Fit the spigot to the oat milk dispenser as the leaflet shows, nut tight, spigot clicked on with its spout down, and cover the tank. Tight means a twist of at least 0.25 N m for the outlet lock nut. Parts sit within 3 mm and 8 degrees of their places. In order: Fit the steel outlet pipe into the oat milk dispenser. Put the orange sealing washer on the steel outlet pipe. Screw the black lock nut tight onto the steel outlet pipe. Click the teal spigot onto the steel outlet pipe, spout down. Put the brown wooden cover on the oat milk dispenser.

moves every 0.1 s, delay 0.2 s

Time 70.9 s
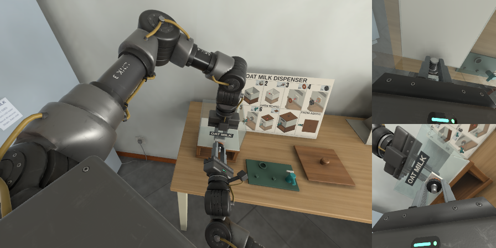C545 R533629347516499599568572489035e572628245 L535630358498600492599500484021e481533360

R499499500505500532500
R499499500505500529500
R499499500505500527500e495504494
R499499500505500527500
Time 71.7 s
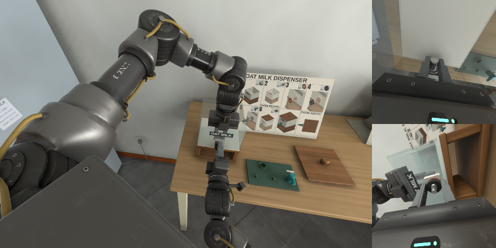C545 R533629348517500599489599502035e567634238 L535630358498600492599501483021e481533360

R499499500504500520500
R499499500503500514500
R500499500502499511500
R500499500502499510500e501501500
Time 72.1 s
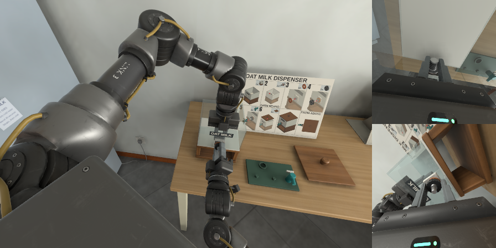C545 R533629348517500599460591507035e564636235 L535630358498600492599501484021e481533360

R500499500502500510500
R500499500502500510500
R500499500502500510500
R500500500500500500500 L500500500500500500500
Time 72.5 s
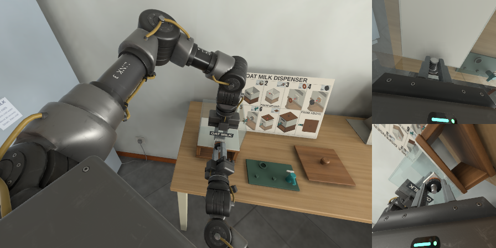C545 R533629347517500599447584509035e563636234 L535630358498600492599501484021e481533360

hold
hold
hold
hold
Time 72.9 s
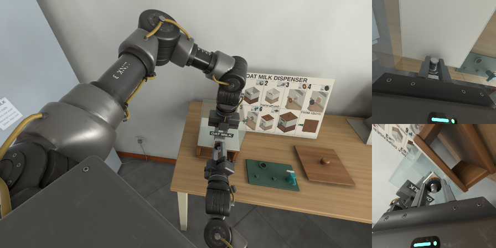C545 R533628348516500599446584509035e563636234 L535630358498600492599501484021e481533360

R501500499500500498514
R501500499500500499513
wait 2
R499500500500500499500
R499500500498500486500
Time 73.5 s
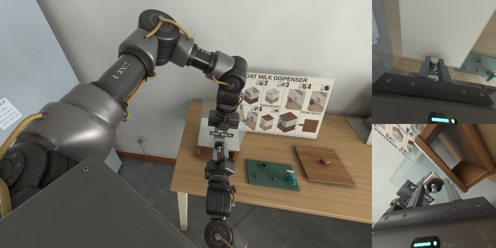C545 R533629347516499599447584509048e563636234 L535630358498600492599501484021e481533360

R500500499495500468500
R500500498492500456500
R500500498492501452500e513491514
R499499498492500452500
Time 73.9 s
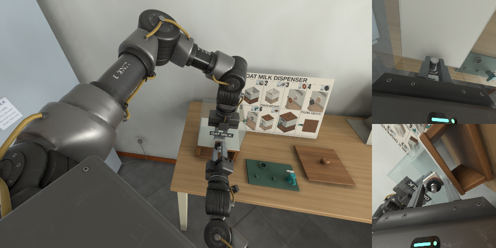C545 R533629347516499599472596505048e566635236 L535630358498600492599501484021e481533360

R500500498492500452500
R500500498492500452500
R500500498492500452500
R499499494494500462500e507492509
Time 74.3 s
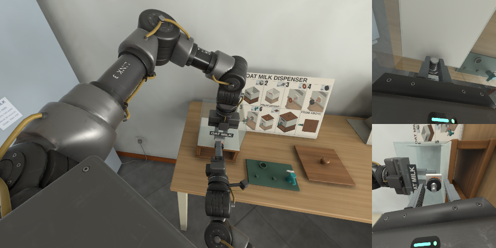C545 R533628346516500599530595495048e570632240 L535630358498600492599501484021e481533360

R498500489497500478490
R500500482497499487500e506504492
R503501476496498488500e510509481
R513501476493495488500e527504480
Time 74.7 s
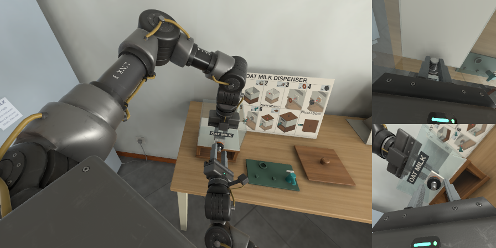C545 R533629344516500599573567488048e573629243 L535630358498600492599501484021e481533360

R523501482490492491500
R532501488487489494500
R536501491485488495500
R537501491484489496500
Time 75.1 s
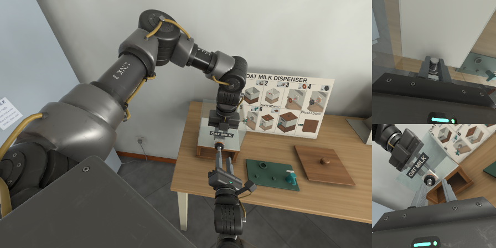C545 R537629335510507599583554488038e583630236 L535630358498600492599501484021e481533360

R535502491483490496500
R533502491482491497500e566441496
R532503492482492497500
R532504493482493497500
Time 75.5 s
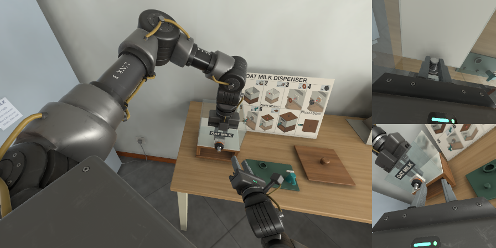C545 R551630331496528596588546490038e610617232 L535630358498600492599501484021e481533360

R533506494481493496500
R533507496479495496500
R534509497478496496500
R534510498478498496500
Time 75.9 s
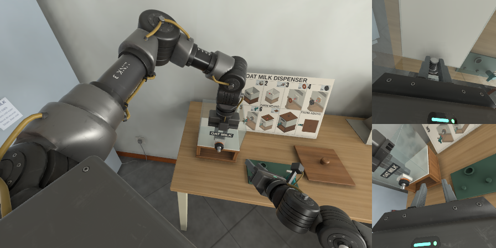C545 R563631329489549586591539489038e628594233 L535630358498600492599501484021e481533360

R535509498478498496500e503455521
R534509498478500496500
R534508498478501496500
R533508497478501495500
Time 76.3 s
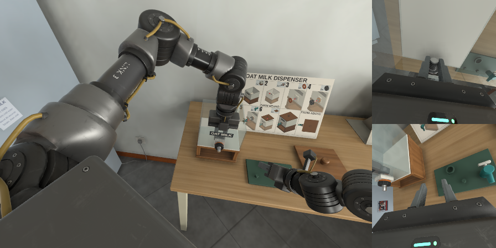C545 R576635327489572569594530484038e633576239 L535630358498600492599501484021e481533360

R534507497479502495500
R533507497480503495500
R533506497481504495500e483475526
R532505497481505494500e480479526
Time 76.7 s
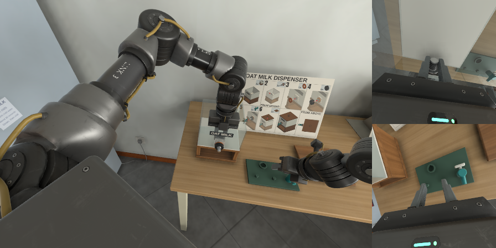C545 R592638326495591542595517474038e629562249 L535630358498600492599501484021e481533360

R531504497483505494500e479484525
R524504498486504496500
R516503498491503497500
R507501499
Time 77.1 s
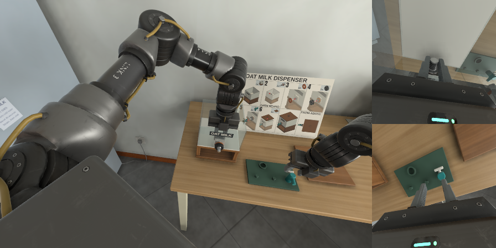C545 R603640325503598521594504466038e623557257 L535631358498600492599501484021e481533360

hold
R500500500
R500500500
hold
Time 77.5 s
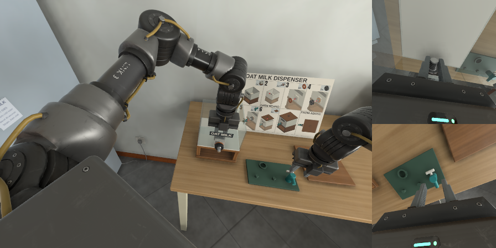C545 R607641325506599513593499464038e620555261 L535630358498600492599501484021e481533360

R500501500
R500506501
R500514502
R499524503
R500530504
R501528503500500501500
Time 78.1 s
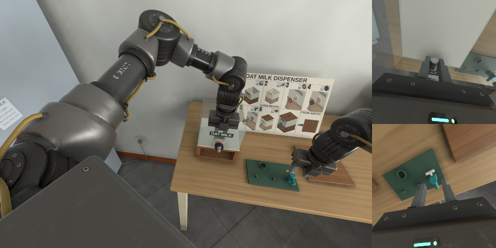C545 R607643325506599513593499464038e619557261 L535630358498600492599501484021e481533360

R501521503
R500512502500500500500
R500506501
hold
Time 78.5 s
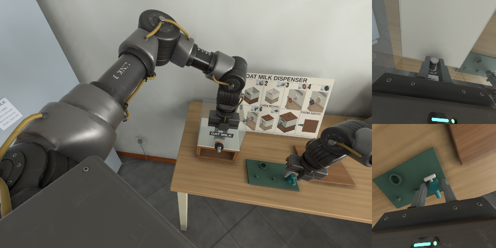C545 R607654326505599513593500464038e616564262 L535630358498600492599501484021e481533360

hold
R501500499500500500462
hold
hold
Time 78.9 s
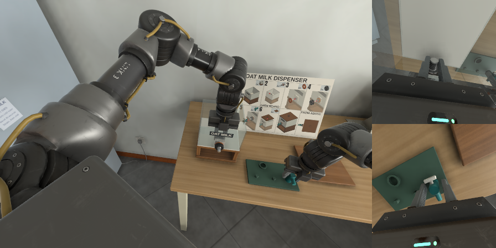C545 R607656327505599513593499464038e616565263 L535630358498600492599501484021e481533360

hold
hold
hold
hold
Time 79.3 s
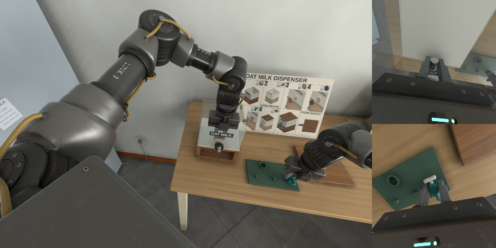C545 R607656326505599513593499464022e616565263 L535630358498600492599501484021e481533360

hold
R500495500
R499490500
R498483500502499500500
R494480500503498500500
R487480501508496501500
R478485501512495502500
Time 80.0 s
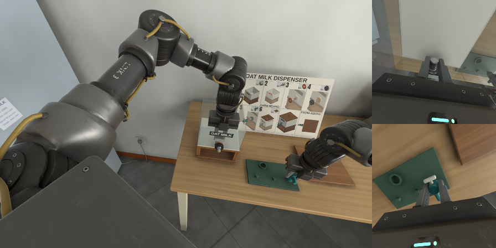C545 R607652326505599513593500464022e617563262 L535630358498600492599501484021e481533360

R472489500516494502500
R469491500518493503500
R468491500519493502500
R469491501520494502500
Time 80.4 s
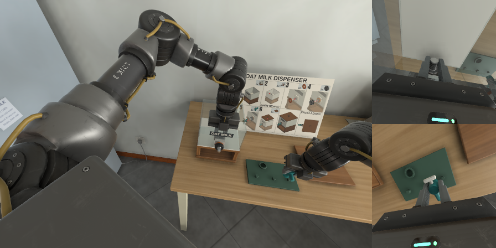C545 R599646327503596528595506471022e624561256 L535630358498600492599501484021e481533360

R469491501520495502500
R469491500520496502500
R470490500520497501500
R469489499521497501500
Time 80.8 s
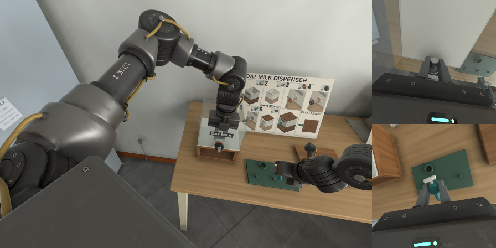C545 R587642327497585553597514482022e630567247 L535630358498600492599501484021e481533360

R469489499521498500500
R470489500521499500500e499537481
R469490501521500500500
R470492501520501500500e484556481
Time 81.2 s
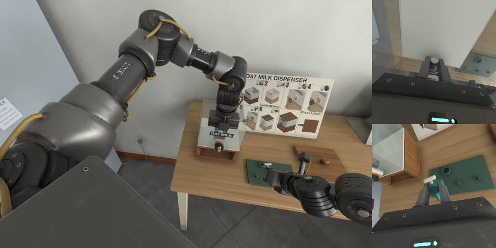C545 R575638327494567574598519490022e632577239 L535630358498600492599501484021e481533360

R471493503520502500500e471569481
R472494504520503499500e458575483
R471494506520504499500e447570491
R469494506521506498500
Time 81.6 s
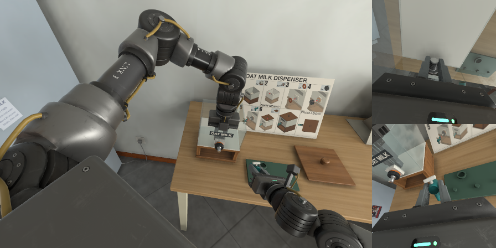C545 R562634327495545589597522495022e626598233 L535630358498600492599501484021e481533360

R468494506521508498500
R466494505521509497500
R464493505520509497500
R462493505519510497500
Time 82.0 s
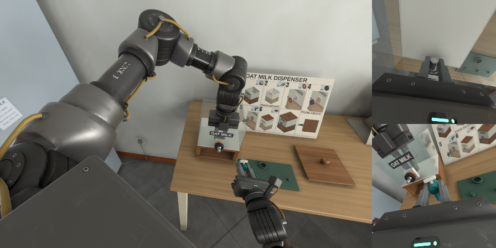C545 R550631329502520598597522494022e605622231 L535630358498600492599501484021e481533360

R464493506517509498500e431525500
R470494507514508498500e438519496
R481496508509506499500e457511496
R491498508e476505499
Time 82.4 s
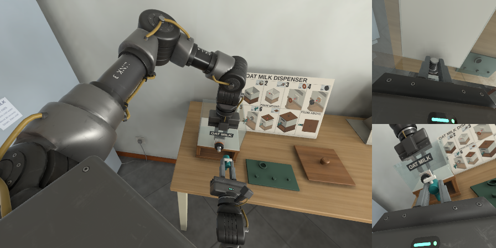C545 R536629332515495599597521487022e578634233 L535630358498600492599501484021e481533360

R498499506e491502499
Re498501500
hold
R500500500
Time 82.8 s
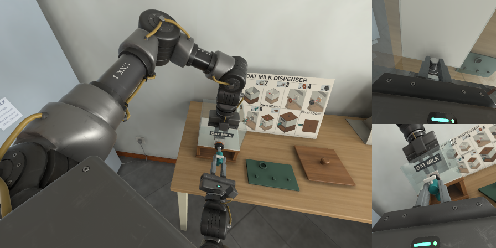C545 R531628335520487597596521483022e566637232 L535630358498600492599501484021e481533360

hold
R500500500501500499500
R501500500
R501500502501500499500
